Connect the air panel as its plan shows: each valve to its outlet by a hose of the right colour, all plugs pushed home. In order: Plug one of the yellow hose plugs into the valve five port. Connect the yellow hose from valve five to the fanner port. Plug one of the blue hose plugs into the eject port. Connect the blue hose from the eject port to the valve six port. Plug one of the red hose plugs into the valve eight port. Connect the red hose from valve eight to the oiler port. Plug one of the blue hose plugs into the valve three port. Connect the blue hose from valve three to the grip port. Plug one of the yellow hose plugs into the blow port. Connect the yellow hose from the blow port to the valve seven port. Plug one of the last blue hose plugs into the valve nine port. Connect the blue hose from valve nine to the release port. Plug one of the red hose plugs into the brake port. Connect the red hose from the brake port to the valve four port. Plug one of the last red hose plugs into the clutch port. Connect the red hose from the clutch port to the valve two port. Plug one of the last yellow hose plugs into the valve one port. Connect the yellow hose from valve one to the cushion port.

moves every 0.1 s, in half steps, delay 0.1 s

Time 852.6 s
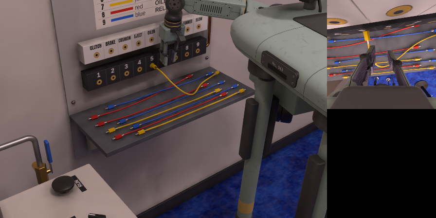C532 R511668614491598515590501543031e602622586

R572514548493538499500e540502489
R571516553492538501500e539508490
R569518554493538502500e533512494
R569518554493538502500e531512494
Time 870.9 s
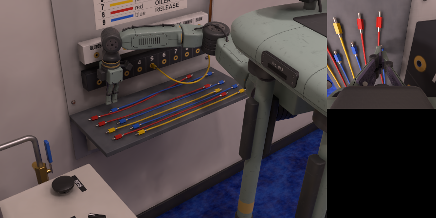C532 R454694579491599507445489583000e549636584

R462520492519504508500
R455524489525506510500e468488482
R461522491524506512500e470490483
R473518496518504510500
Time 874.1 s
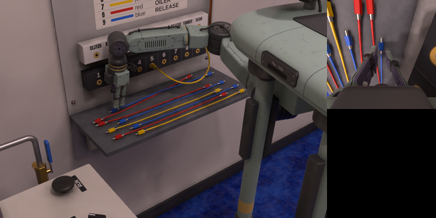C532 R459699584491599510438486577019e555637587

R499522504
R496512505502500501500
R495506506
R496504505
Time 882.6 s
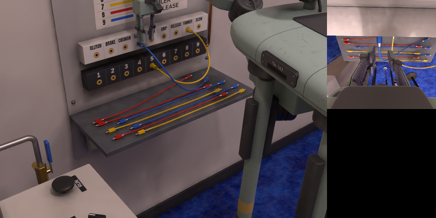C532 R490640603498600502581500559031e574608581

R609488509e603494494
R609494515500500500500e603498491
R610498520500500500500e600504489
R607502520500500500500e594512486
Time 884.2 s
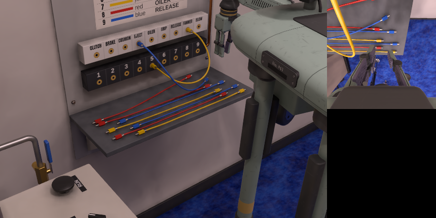C532 R564666621496600505581501559031e639630571

R489604530e499554514
R479600529502502501500e490550518
R474584528502510501500e484542520
R470568527502518501500e478528521
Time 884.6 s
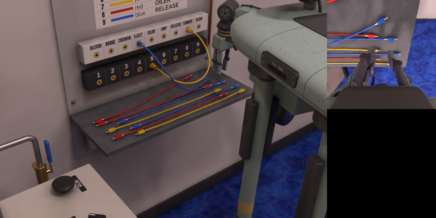C532 R563687628496600506582500557031e639640574

R474540523502528501500
R479520516502536501500
R483510515502540501500
R484506513502538501500
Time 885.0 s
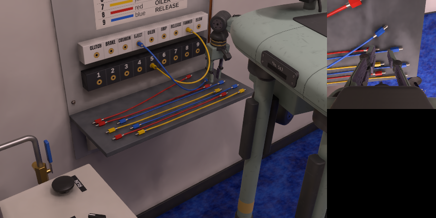C532 R557698632496600507591501541031e634645578

R487504510500538503500
R488504508500538503500
R488502508500538500500e486492507
R487502510500538500500e482488509
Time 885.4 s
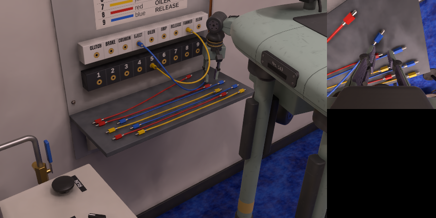C532 R554699635497600508599502514031e631645580

R487500510500538500500
R488502508500538503500
R491502508500538503500
R491502508500538503500
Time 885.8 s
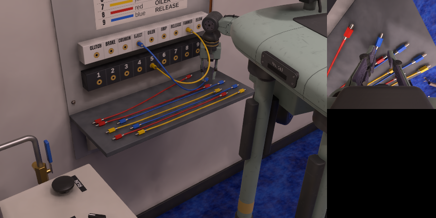C532 R552699637499600509599502487031e628644582

R488500508502534501500
R488502508500532500500e484490507
R491502508500526500500e488494505
R492500506500518500500e488496505
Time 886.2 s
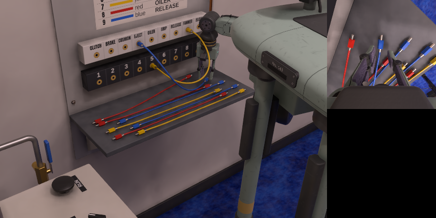C532 R550700638500600509592503462031e625644583

R495500503502510501500
hold
R502500501500500500500
hold
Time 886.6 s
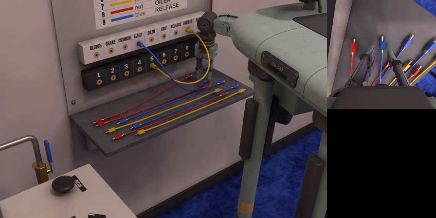C532 R549700639501600509589504454031e624643584

R500500500
R500502500500500500489
R503510500
R503518500500498500500
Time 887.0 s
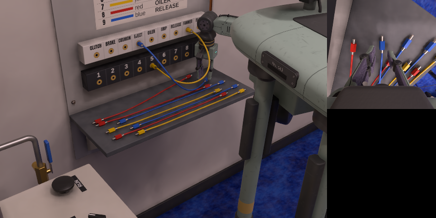C532 R549700639501600509589503454030e623643584

R502520501
R502520501
R502518501
R502516501
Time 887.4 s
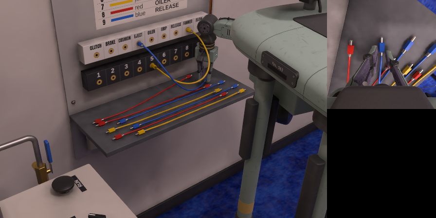C532 R549704640501600509589504455020e624646584

hold
hold
hold
R500502500500500500480
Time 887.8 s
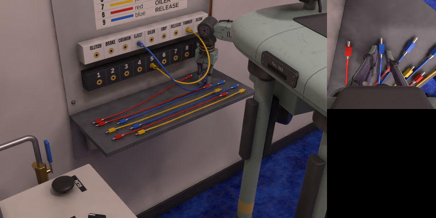C532 R549706640501600509589503455020e624647584

hold
hold
hold
hold
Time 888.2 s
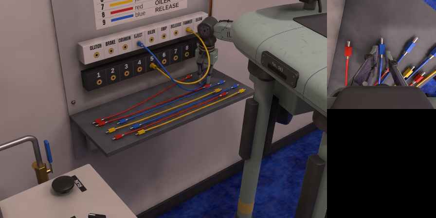C532 R549706640501600509589504455015e624647584

hold
hold
hold
R498490499500496500500
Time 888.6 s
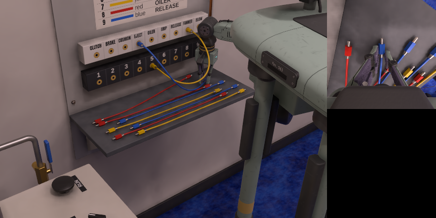C532 R549706640501600509589504455014e624647584

R500480497500490500500
R503476497500480500500
R505478494498470499500e507484495
R509484492498464499500
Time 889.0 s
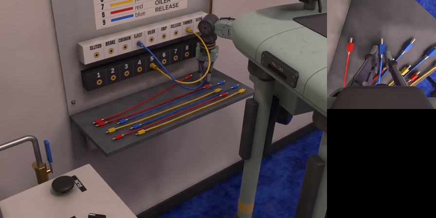C532 R550702639500600509593503464014e624646583

R510488490498460499500
R513494490500460500500
R514496489501460498500
R514498489500460497500
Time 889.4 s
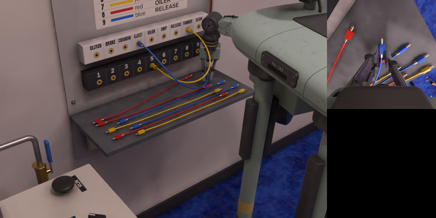C532 R552700637498600508600503492014e627645582

R512496489498462499500e515498491
R513498490498462499500e516494490
R513498490501460498500
R514498489501460498500
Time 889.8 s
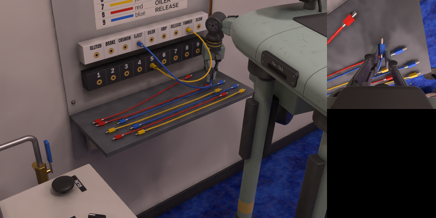C532 R555699635497600507598501520014e631644580

R516496487500462500500
R520494482498460499500
R523492478500462497500
R530482460500470497500e534488474
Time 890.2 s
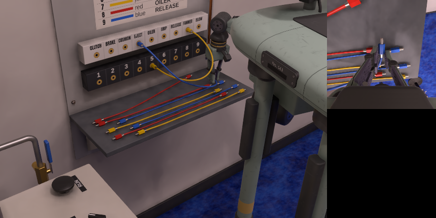C532 R558698632496600507588501547014e635646577

R540470442498480499500e551484459
R540462422e554482453
R533462409498496499500e555482449
R515464396e541478456
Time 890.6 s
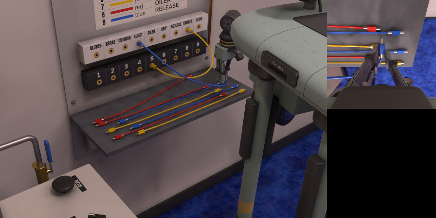C532 R566692618495600507582500558014e644643570

R496464394e525478469
R474464396496500499500e509476486
R458464403e489470504
R439460414496502499500e468462523
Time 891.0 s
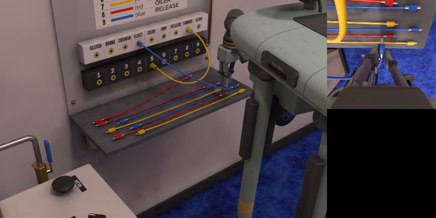C532 R564685597496600506581500559014e651638563

R429454426e451456535
R421444445e436448541
R417432466497500500500e427444541
R420422491e421446539
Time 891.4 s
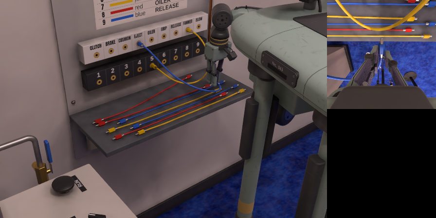C532 R549674583497600505581499558014e642629568

R425416513e422450532
R434416534e427452523
R439418546503500503500e432458517
R442418558e433462515
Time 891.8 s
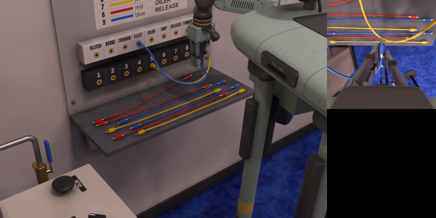C532 R534657587497600504581500558014e626618575

R447424565503500503500e435468514
R448430573503500503500e430472513
R448444579e429478511
R455472577504500501500e437492513
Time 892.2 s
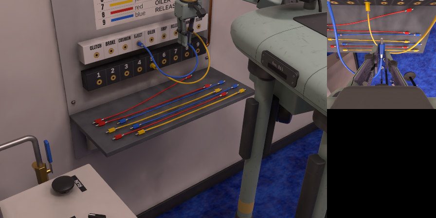C532 R523641601495600505581501559014e611611578

R461502569e452504515
R471544551504500501500e476524517
R480580538503500503500e496538520
R488604524503500503500e512548520
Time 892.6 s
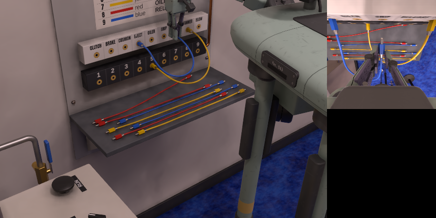C532 R516645614495600507581500559014e600611582

R493608515e519550518
R494610511e513552519
R491600511e507546516
R492578509
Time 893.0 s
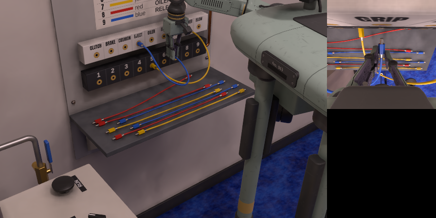C532 R514667617494600508581500558014e602621586

R494552508
R496524505
hold
hold
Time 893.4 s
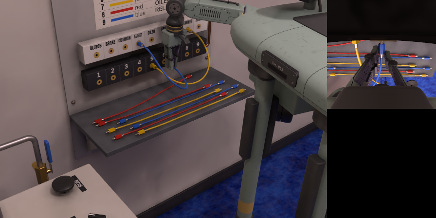C532 R513676618494600508581500559014e602627588

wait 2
R498498506500498500500
R494498511
R491500511
R492500509
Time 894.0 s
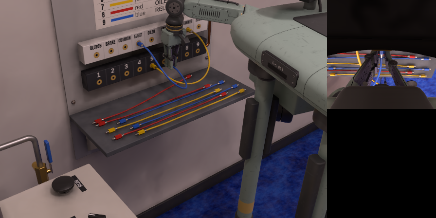C532 R512676620494600508581500559014e601628588

R495500509
R496500507
R495500506506500502500
R496498505509500505500
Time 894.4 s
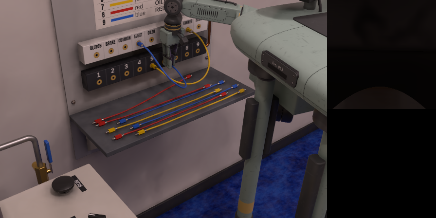C532 R511676621494600507581500559014e599628588

R496496505509500508500
R495494506511500509500
R494494511511500509500
R493494512509500508500
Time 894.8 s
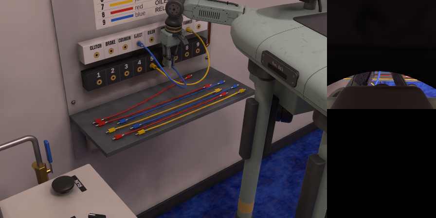C532 R511677622491599513580500559014e602628588

R493494512
R490494515
R489496517e493492499
R488496518
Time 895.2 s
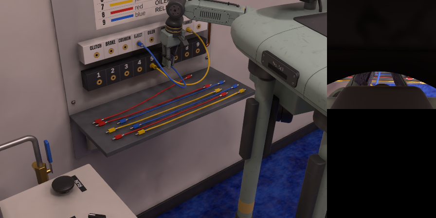C532 R510677622489598514580500560014e602629588

hold
hold
R498498506503500503516
R500498500
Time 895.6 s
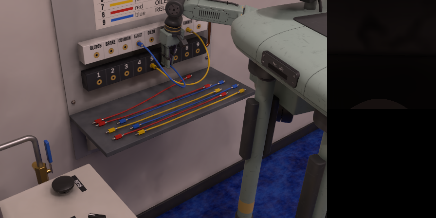C532 R509677623489598515580500560014e601628588

R501498498502500501500
R503500497
hold
hold
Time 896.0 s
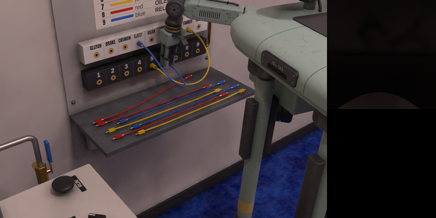C532 R509676623489598515580500560031e602628588

hold
hold
R505484494
R511464486
R514436480
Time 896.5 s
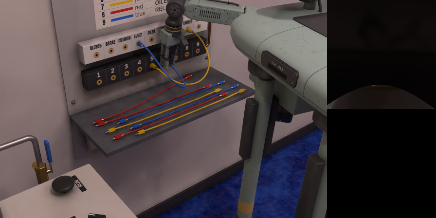C532 R510676623489598515580500560031e602628588

R515416479499502502500e508458484
R516400480495512503500e506450479
R517392483492520506500e504452480
R519394492490526510500e504458480
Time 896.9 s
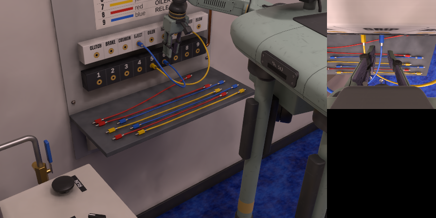C532 R513659619488598515582502557031e605620584

R527404504488530511500e508464481
R545420527488532511500e515476484
R560440547490530512500e526490487
R569470564491530514500e535504492
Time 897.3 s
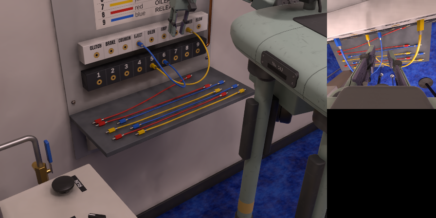C532 R519639620483598510591512539031e607612580

R573490575490532515500e538514495
R573512578493534515500e540524499
R572526579495534516500e542532499
R567542573495532516500e547540497
